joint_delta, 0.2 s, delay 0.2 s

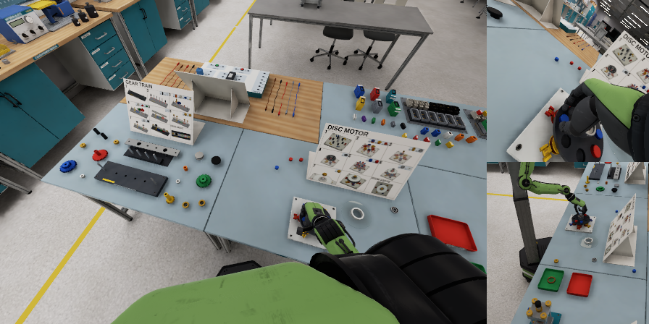R joints -30 25 105 -41 37, 309 -312 72, 0 0 -100, 95 -31 0, 22, tips 15 28 125, 24 65 125, 6 65 126, -10 40 64. Torso joints 912. Base. Head -10 56. Camera 120 -13 855, 55 -10 -83, -18 -98 0

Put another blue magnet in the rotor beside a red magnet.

R565490519420491511t500493500i500507500m500507500r500500501 B500500500
